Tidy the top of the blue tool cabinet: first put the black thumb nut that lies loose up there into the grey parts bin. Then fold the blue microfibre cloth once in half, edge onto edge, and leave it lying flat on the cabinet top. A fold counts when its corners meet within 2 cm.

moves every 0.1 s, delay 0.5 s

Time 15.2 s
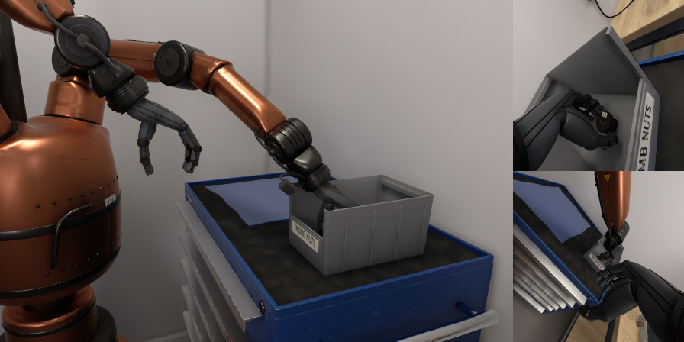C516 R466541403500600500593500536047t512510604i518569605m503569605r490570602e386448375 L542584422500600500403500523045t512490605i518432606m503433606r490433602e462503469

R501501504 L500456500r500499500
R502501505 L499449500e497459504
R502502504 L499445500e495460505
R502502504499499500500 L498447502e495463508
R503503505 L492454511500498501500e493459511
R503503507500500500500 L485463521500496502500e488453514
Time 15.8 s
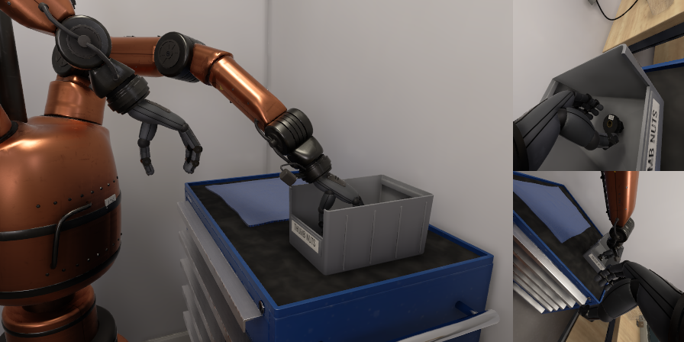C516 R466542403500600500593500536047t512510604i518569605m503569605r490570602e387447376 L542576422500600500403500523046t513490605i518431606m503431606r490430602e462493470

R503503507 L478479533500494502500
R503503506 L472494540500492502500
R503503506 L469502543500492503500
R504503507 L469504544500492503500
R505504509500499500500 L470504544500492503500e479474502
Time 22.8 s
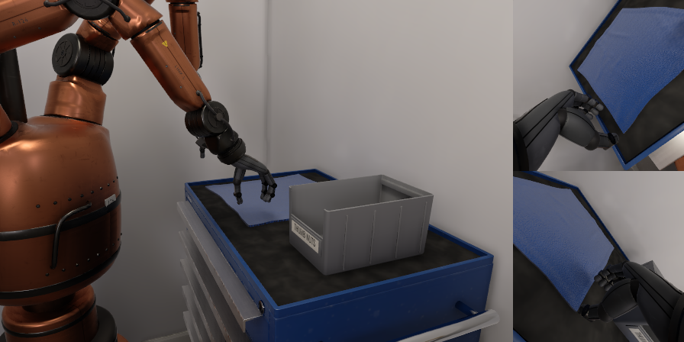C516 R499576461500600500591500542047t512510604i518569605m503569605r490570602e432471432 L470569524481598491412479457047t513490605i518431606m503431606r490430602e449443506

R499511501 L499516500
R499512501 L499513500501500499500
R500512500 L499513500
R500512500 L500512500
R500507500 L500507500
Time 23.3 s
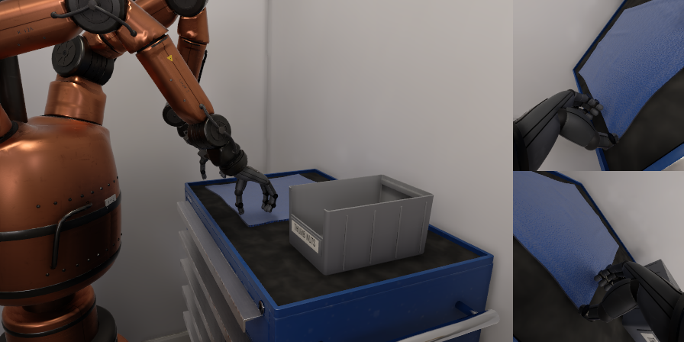C516 R500584462500600500590500543047t512510604i518569605m503569605r490570602e434477434 L471583524499600499410499457047t513490605i518431606m503431606r490430602e463466496

Rm500501501
Li500499499
hold
Rt500505500i500495500m500496501r500495500 Lt500495500i500505500m500505500r500505500
R500503500 L501502501
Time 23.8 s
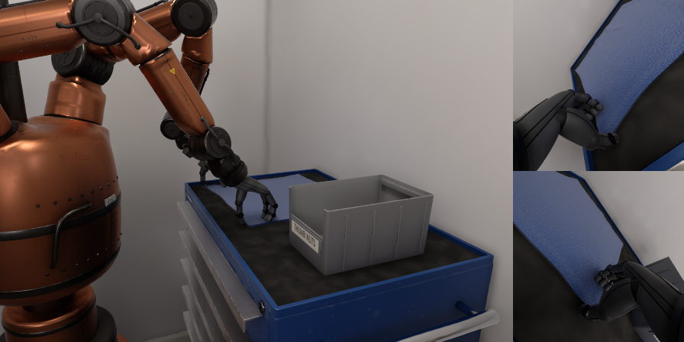C516 R500589462501600500590499543046t512510604i518569605m503568604r490570602e435482435 L471589524500600500410501457046t513490605i518432606m503431605r490430602e466473494

R501502501t500505500i500495500m500495500r500495500 L502502501r500505500
R501503501t500504500i500495500m500495500r500495500 L502502501t500496500i500505500m500505500r500505500
R501503500t500504500i500495500m500495500r500495500 L501502501t500496500i500505500m500504501r500505500
R501503500t500504500i500495500m500496500r500495500 L501503501t500496500i500505500m500504501r500505500
R501503501t500504500i500496500m500496500r500495500 L502502501t499495500i500505500m500504501r500505500
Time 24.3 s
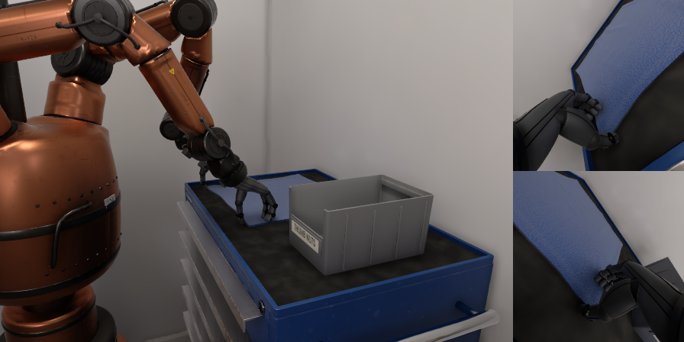C516 R500589462501600501590499543041t512513604i518566605m503566605r490566602e435482435 L471589524501600501410501457041t513487605i518434605m503434605r490434602e466473494

R501503500t500504500i500496500m500496500r500495500 L502502501t499495500i500505500m500505500r500506500
R501503500t500504500i500496500m500496500r500495500 L502503501t500495500i500505500m500505500r500506500
R501503501t500504500i500496500m500496500r500494500 L501503501t500495500i500505500m500505500r500506500
R501503501t500504500i500496500m500496500r500494500 L501502501t500495500i500505500m500504501r500506500
R501503501t500504500i500496500m500496501r500494500 L501502501t500495500i500505500m500504501r500506500
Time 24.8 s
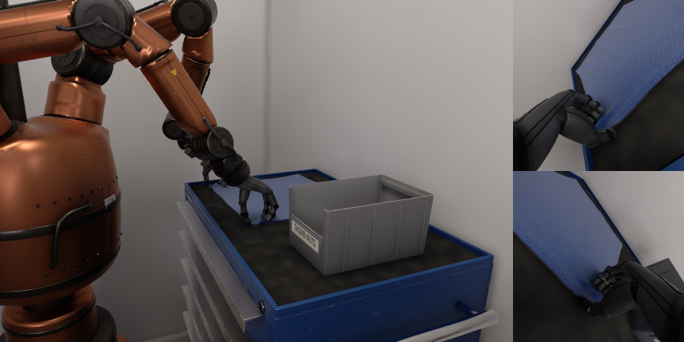C516 R502589463501600501590499543029t512518604i518560605m503560605r490559602e435483435 L472589525501600501410501457030t513482605i518440605m503440605r490441602e466473495

R501503501t500504500i500496500m500499501r500494500 L501503501t500495500i500505500m500504500r500506500
R501503500t500504500i500496500m500502500r500494500 L502503501t500494500i500505500m500505500r500506500
R501503500t500505500i500496500r500494500 L502503501t500494500i500505500m500505500r500506500
R502503501t500505500i500496500m500504501r500494500 L501503501t500494500i500505500r500506500
R502503501t500505500i500496500r500494499 L501503501t500494500i500505500m500504501r500506499
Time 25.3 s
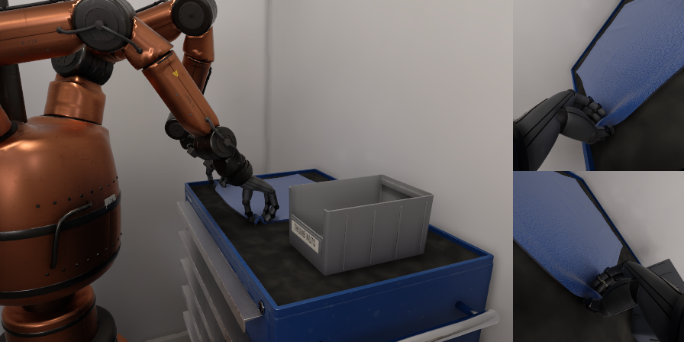C516 R503589464501600501590499543018t513523604i517554605m503554605r490551602e435484434 L474589526501600501410501457016t513475605i518447605m503447605r490450603e466472496

R501503501t500505500i500496500r500494499 L501503501t500492499i500506500m500504500
R501503501t500505500i500496501 L502503501t500495499i500506499m500505500
R501503500t500506500i500496501 Lt500496498i500507498m500506500
R501502500t500508500i500494500 Lt500495498i500502499r500501500
R500499500t500504499i500493498 L500499500t500488497i499503499m500501499
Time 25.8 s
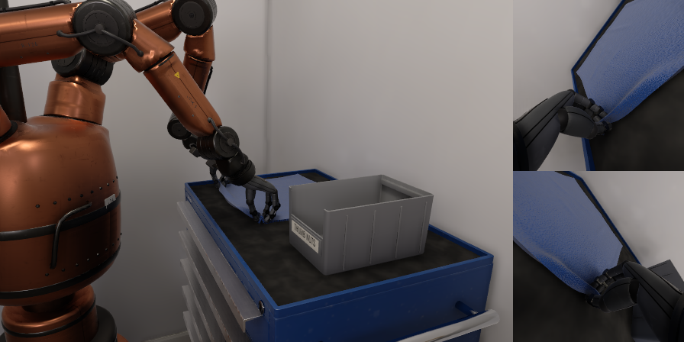C516 R505589464500600500590499543009t513529605i517548605m504554604r489542603e436485433 L475589526501600500410501457004t513470606i518453606m503453605r489459603e466472496

R500494500499500501500t500511497i500494498m500498500r500504500 L499494500499500501500t501481495i499507498m500501498
R500487500499500502500t501519494i499488496m500494499r500503500 L499487500499500501500t502476492i499511496m501503497
R499480500499500502500t502526491i498486494m500492498 L499480500499500502500t502476491i499513495m501505497
R499479499t502525491i498485494 L499478500499500502500
R500481501499500501500 L499481500499500502500t502477491
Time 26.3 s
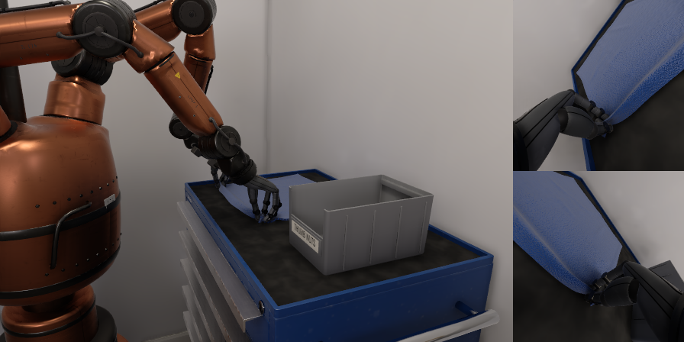C516 R505588465500600500590500543007t513530607i518545606m504555605r489538602e436486433 L476588527500600500410500457003t513472606i518456606m503457606r489462602e466471497

R500488500i503483494 L500489501
R500496500500500501500
hold
hold
hold
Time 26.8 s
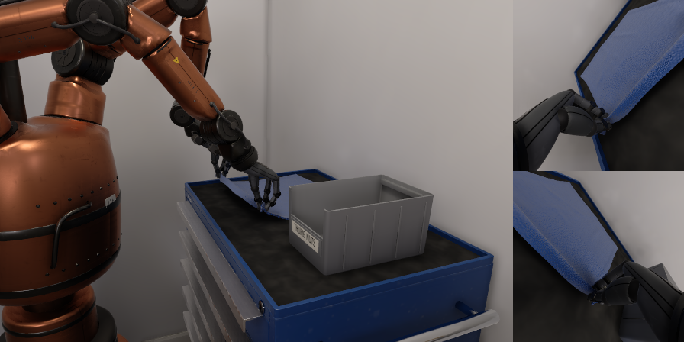C516 R505579465498600498590503543002t509533606i513547606m503549604r489541602e434479431 L476579527497600498410497457001t513469606i519455606m504456605r489462602e460459500

R495487498500500501500 L496486499499501502500
R490472496499501502500 L493471498498501505500
R486460494498502503500 L490460497497501507500
R483454493498502505500 L488454496497502509500
R483451493498502505500 L488450496496503510500
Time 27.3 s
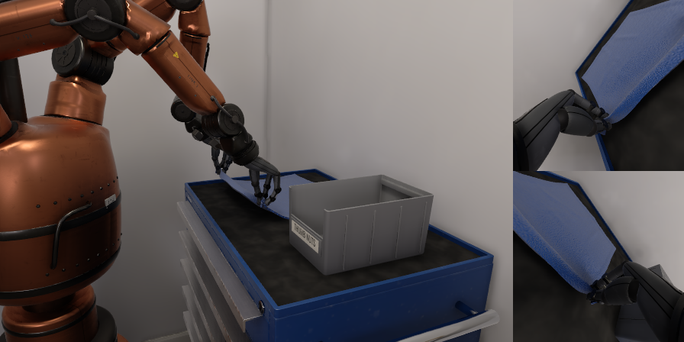C516 R505578465497600498590504543002t511533606i516546606m503549604r489541602e434479430 L476578527497600498410496457001t513468606i519455606m504455605r489462602e460458500

R483452492498502505500e480467483 L487451496496502510500
R484457494499502504500 L488458496496502509500
R487462493499502504500 L490463495497502508500
R488466494498501504500 L490466496497501507500
R487468494498501504500 L488468495498500504500
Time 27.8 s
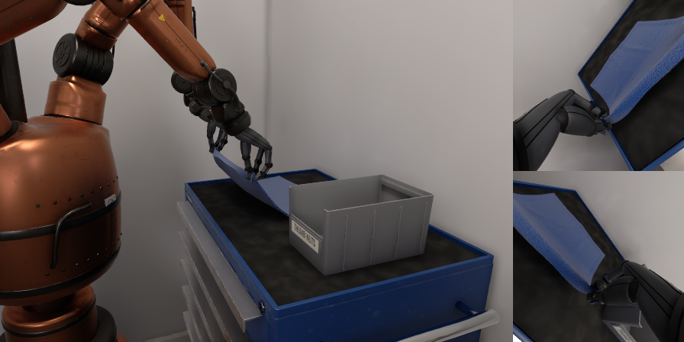C516 R498557461490599496591511540002t511533606i516546606m503549604r489541602e426460425 L471556525483598493410482461001t513469606i519455606m504456605r489462602e436433508

R486470495498501505500 L487470495499500502500e463491485
R486470494498500505500 L486469495500500502500e463494479
R483463492498500507500 L482462493500500502500e455495476
R479459491497500508500 L477458491499501502500e449498473
R475463490497500508500 L474462490498501504500e455502475
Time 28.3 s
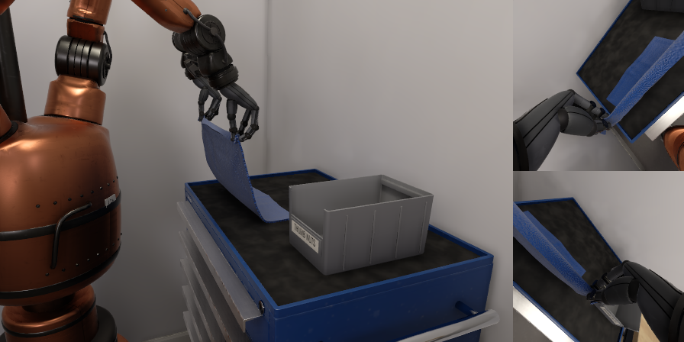C516 R489536458483598493591518536002t511532606i516545606m503549604r489541602e417447419 L464536522470595488412468465001t513469606i519455606m504456605r489462602e411422509

R473472490497500507500 L473472490497500508500e468505482
R476490491498500506500 L477491491496500512500
R482508493499500504500 L483510494495500515500
R492521496499500502500 L493523498495500514500
R501528500 L502528501496500510500
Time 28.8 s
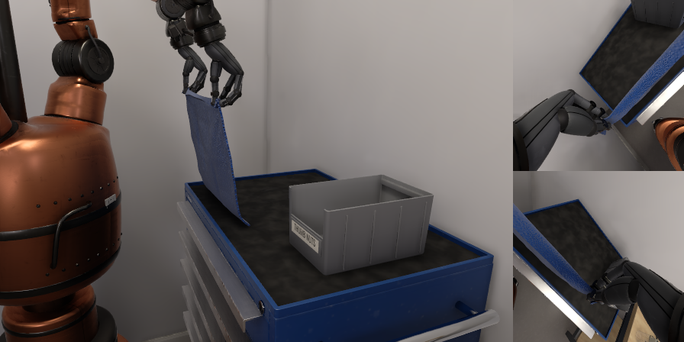C516 R478516453471595488588531535002t511532606i516545606m503549604r489541602e407439414 L453516518466593486413464466001t513469606i519455606m504456605r489462602e387420496

R509525504500500499500 L510525505498499503500
R517519507501500497500 L517518508501500496500
R525513510502500495500 L524512510504500490500
R530510512503500494500 L530509512506500486500
R534509513503500493500 L533508513507500484500
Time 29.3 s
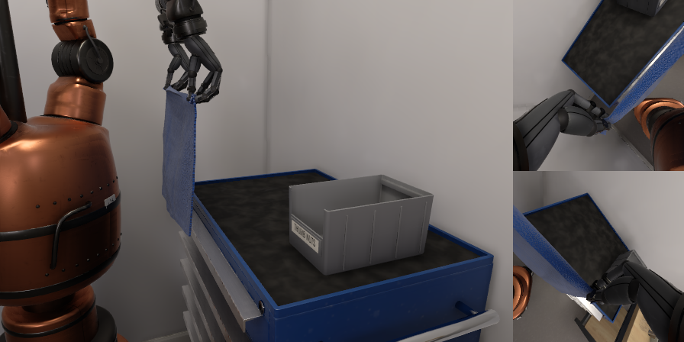C516 R470521450465593486586538534002t511532606i516545606m503548604r489541602e405438413 L445521514446582479424442470000t513469606i519455606m504456605r489462602e394420500

R535509513502500493500 L534508513507500483500
R536510514502500493500 L534510514506500483500
R536512514503499492500 L534512515506500484500
R536515514503499491500 L535515515505500487500
R535518514503500491500 L536518514504500490500
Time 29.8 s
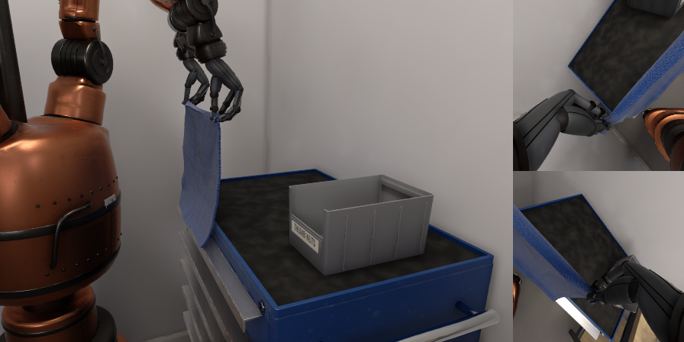C516 R485529456473596490589528535002t511532606i516545606m503548604r489541602e415446417 L460529520462592485415460466000t513468606i519455606m504456605r489462602e404420506

R535520514503500491500 L536520514504500490500
R535521514504500490500 L536521515504500490500
R534522513504500490500 L535522515504500492500
R533523513504500490500 L533524514502499495500
R531525512504500490500 L532527513501500497500
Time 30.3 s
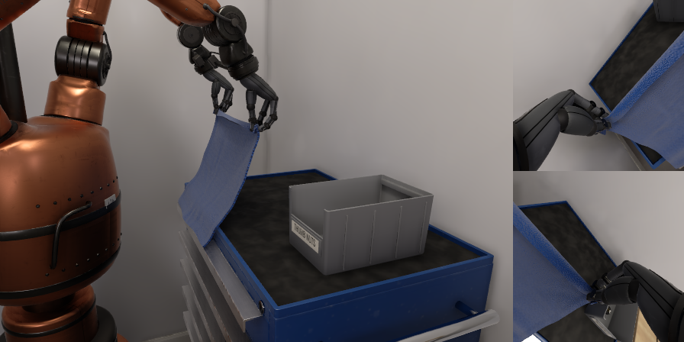C516 R505537464488599495592513537001t511533606i516545606m503549604r489541602e425459424 L480536528487599495408486464000t513468606i519454607m504455605r489462602e420425510

R528527511504500489500 L529528512
R521529508503500491500 L522529509
R509529503501500497500 L509530505e526525499
R498527499499500503500 L497528500500500501500
R490522496497500508500 L489523495499500503500
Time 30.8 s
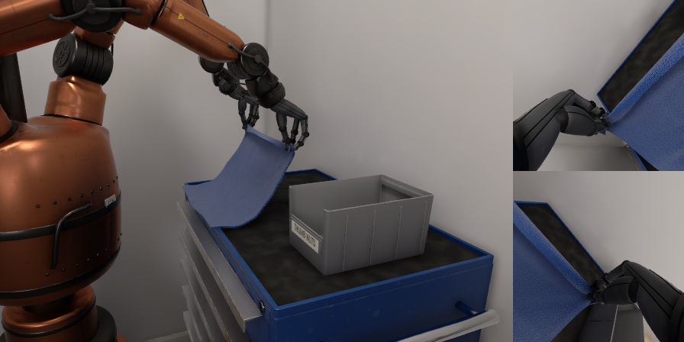C516 R525550472505600502593494537001t511533606i516546606m503549604r489541602e434478431 L500549536500600500407500463000t513468606i519454607m504455605r489462602e441437513

R483519493495500511500 L482519493497500506500
R478516492494500514500 L477516492496500510500
R474515491494500516500 L473516491495500512500
R471515489494500516500 L470515489495500512500
R472513488494500515500 L471514489496500512500
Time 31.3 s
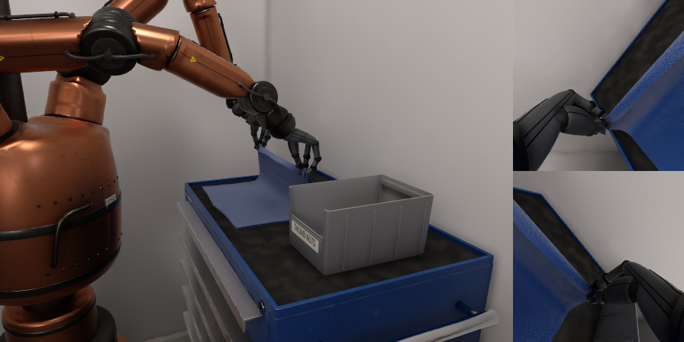C516 R529565473506600503593493537001t511533606i516546606m503549604r489541602e437493435 L503565538497600499407497463000t513467606i519454607m504455605r489462602e453449513

R477509490495500512500 L477510491497500510500
R484506494497500508500 L484506494497500506500
R493503497498500504500 L492503497498500503500
hold
hold
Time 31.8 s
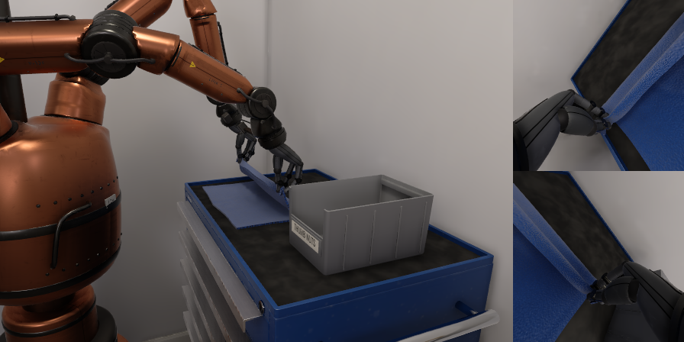C516 R514574468478597491590523536001t511533606i516545606m503549604r489541602e437493434 L488573532477597491410475464000t513468606i519454607m504455605r489462602e454450517

hold
hold
hold
R492502496500501501500 L496502497500500501500
R486504492499501502500 L492504494499500502500
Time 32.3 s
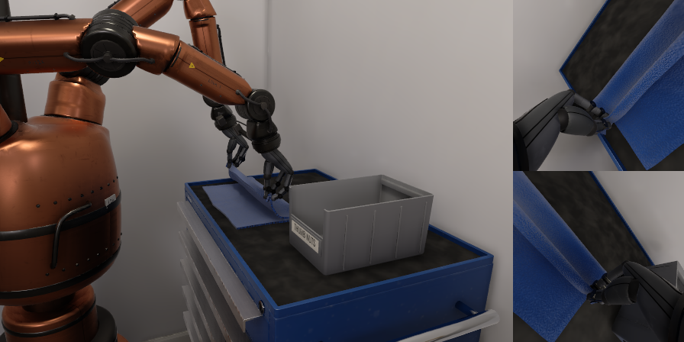C516 R510575466471595488588531535001t511533606i516545606m503549604r489541602e437493434 L484575530471595488412469465000t513468606i519454606m504456605r489462602e454450518

R485506490499500502500 L490506494499500502500
R486508492500500502500 L490508495500500502500
R489510494 L491510496
R492510496m500499500 L493510497
R496506498t503514495i501492497m500503500r500505501 L496507499t501487495i498506497m500499499r499494501
Rt502496498i502508500m500510501r500512501 Lt500504498i499492499m499489500r499484501
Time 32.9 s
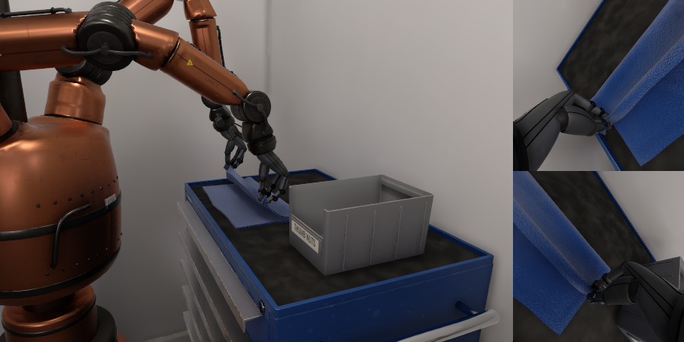C516 R505577463469594488588533534001t511533606i516545606m503549604r489541602e436489431 L481577528469594488412467465000t513468606i519455606m504456605r489462602e455451518

R499500500t501484499i501517500m500513502r499520501 Lt500516499i499488499m500483500r500479501
Rt501481498i499518498m500512501r500516500 L500499500t500519499i499485499m500485500r501483500
Ri499515498 Li500486499m500489500r501491499
Rt500493499i500506499r501506499 Lt500506500i500492500m500495500r501493499
Rt500499500 Li500497500m500498500
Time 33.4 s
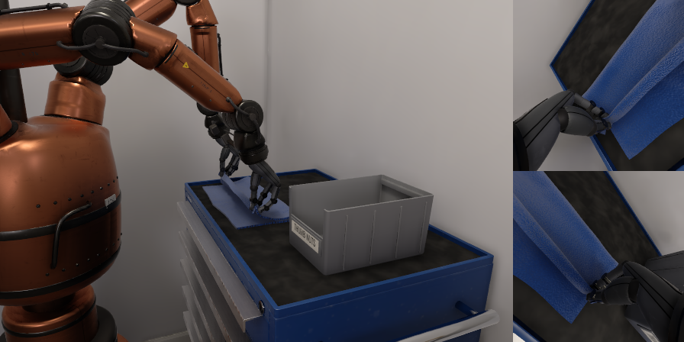C516 R501581461468594488587534535004t512532606i518546607m503552604r489546603e436488429 L478581527468594488413466465003t512468605i518453606m504452605r489456603e457454516

Lr500497500
Ri500499500r500501500
hold
hold
R500490500t500493500i500507500m500507500r500507500e499495496 L499490500t500507500i500493500m500493500r500493500
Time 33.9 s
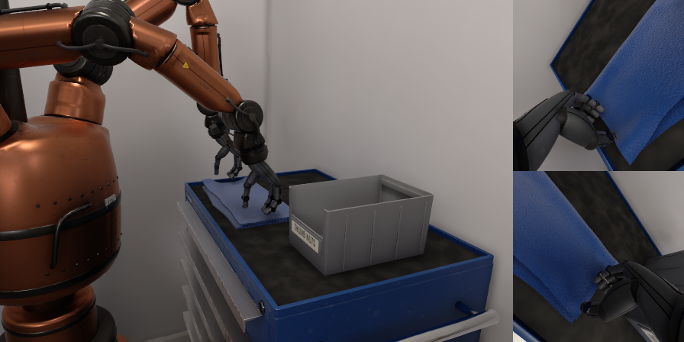C516 R501581461468594488587534535037t513514604i518564605m503564605r490563602e436488429 L478581527468594488413466465037t512485604i518436605m503436605r490437602e457454516

R500479500e498487495 L499479500
R499471500e497481497 L499471499
R499466500e495478496 L499467500m500498500
R499461500e494477495 L500461500
R500458500 L500458500
R500465500 L499465499
R500475500 L499476499
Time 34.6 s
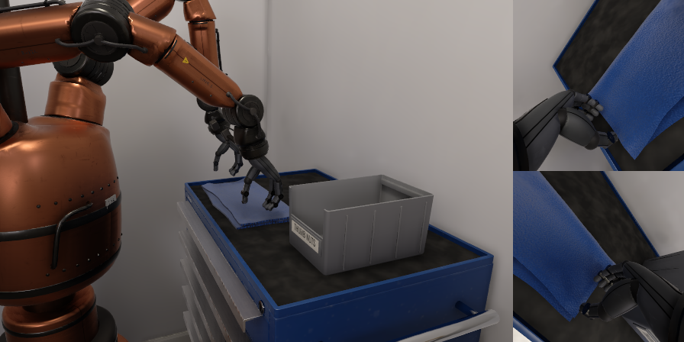C516 R501575461468594488587534535047t513510604i518570605m503570605r490570602e435483428 L478575527468594488413466465048t512491605i518430605m503430605r490430602e452447516

R500487500 L500488500
hold
hold
L500499500499500500500
hold
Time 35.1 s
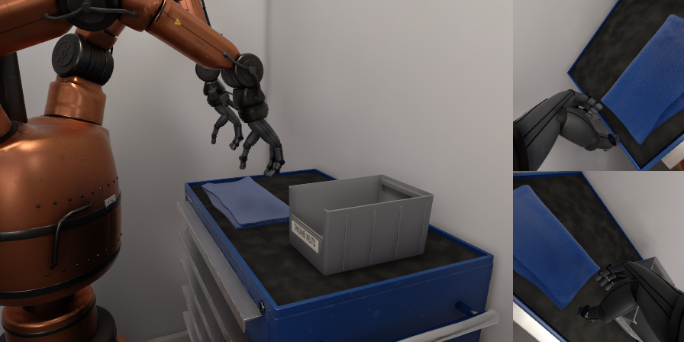C516 R501555461468594488587534535050t513508604i518571605m503571605r490571602e432472426 L478555527468594488412466465050t512492605i518429605m503429605r490429602e437434516

hold
L500500500
hold
hold
hold
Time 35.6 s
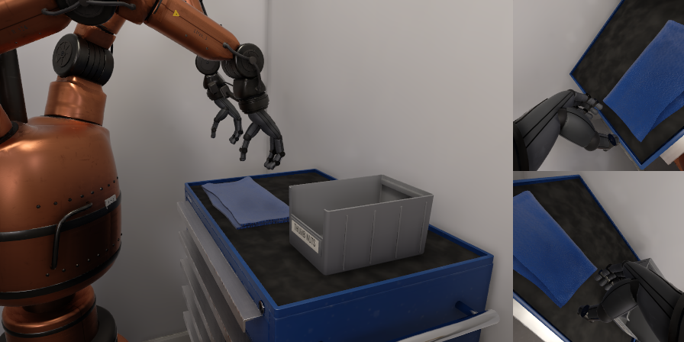C516 R501553461468594488587534535050t513508604i518571605m503571605r490571602e432471426 L478553527468594487413466466050t512492605i518429605m503429605r490429602e436433517

hold
hold
hold
hold
hold
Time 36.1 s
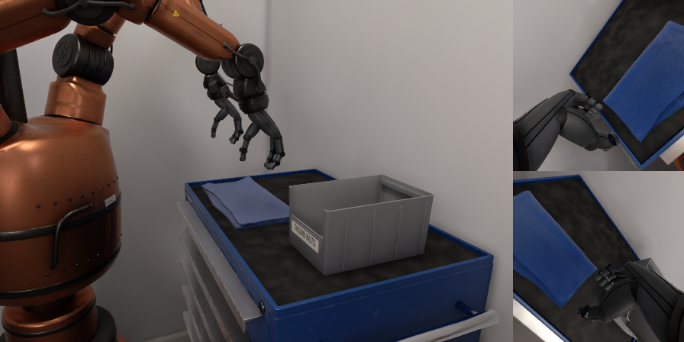C516 R501554461468594488587534535050t513508604i518571605m503571605r490571602e432471426 L478553527468594487413466466050t512492605i518429605m503429605r490429602e436434517

hold
hold
hold
hold
hold
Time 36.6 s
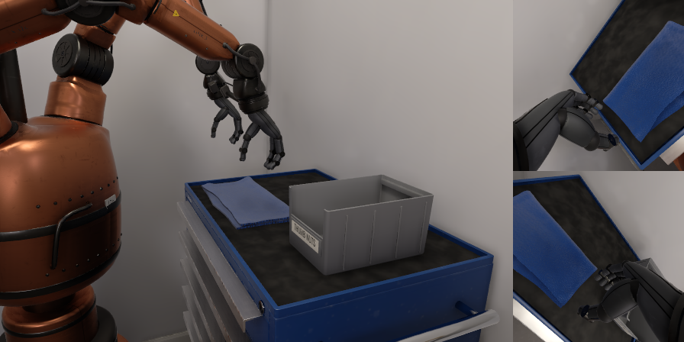C516 R501554461468594488587534535050t513508604i518571605m503571605r490571602e432471426 L478553527468594487413466466050t512492605i518429605m503429605r490429602e436434517

done
